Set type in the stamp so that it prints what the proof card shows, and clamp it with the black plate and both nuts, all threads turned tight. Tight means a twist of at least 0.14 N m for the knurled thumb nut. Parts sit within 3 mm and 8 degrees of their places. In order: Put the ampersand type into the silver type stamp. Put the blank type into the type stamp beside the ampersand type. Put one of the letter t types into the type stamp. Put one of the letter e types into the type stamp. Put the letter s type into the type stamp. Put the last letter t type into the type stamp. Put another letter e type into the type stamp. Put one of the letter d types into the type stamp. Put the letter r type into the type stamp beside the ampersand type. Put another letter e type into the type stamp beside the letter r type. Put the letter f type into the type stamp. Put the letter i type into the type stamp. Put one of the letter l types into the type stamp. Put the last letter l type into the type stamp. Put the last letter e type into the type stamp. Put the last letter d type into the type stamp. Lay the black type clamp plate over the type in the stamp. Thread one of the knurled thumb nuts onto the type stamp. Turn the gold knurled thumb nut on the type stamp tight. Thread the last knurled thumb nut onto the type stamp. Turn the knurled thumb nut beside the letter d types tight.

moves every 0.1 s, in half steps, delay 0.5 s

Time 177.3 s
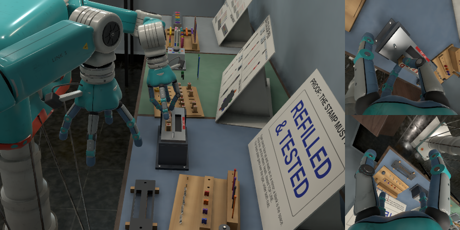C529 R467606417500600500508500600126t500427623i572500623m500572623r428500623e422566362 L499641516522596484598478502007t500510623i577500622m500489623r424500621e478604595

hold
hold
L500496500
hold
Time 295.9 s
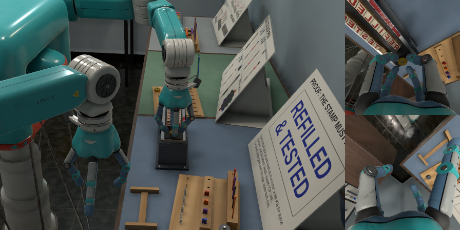C529 R467623407500600500600500500057t500465623i596500609m500535623r405500610e413570359 L504640486500600500596500529027t500521624i520500623m500480623r480500623e482576554

L498508500500416500500
L498504500500450500500
hold
L500496502500498500500
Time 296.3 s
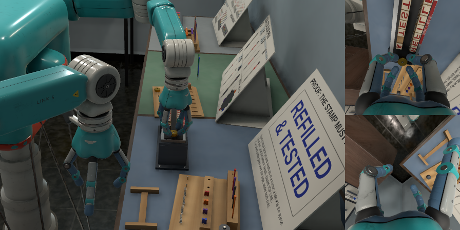C529 R467623407500600500600500500057t500465623i596500609m500535623r405500610e413570359 L504640486500600500537500593027t500521624i520500623m500480623r480500623e482574554

hold
hold
L498496500
L498498500
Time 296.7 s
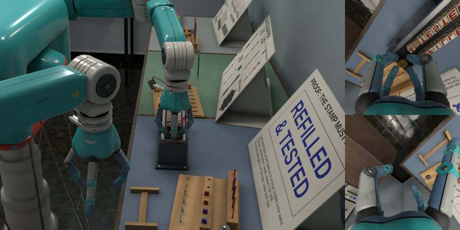C529 R467623407500600500600500500057t500465623i596500609m500535623r405500610e413570359 L504642486500600500498500600027t500521624i520500623m500480623r480500623e482574553

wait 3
L498496500500502500500t500494499i495500500m500505500r504500500
L498496500500506500500
L498498500500514498500t500494500i494500500m500505500r505500500
L498498500500528498500i494500500m500506500r505500500
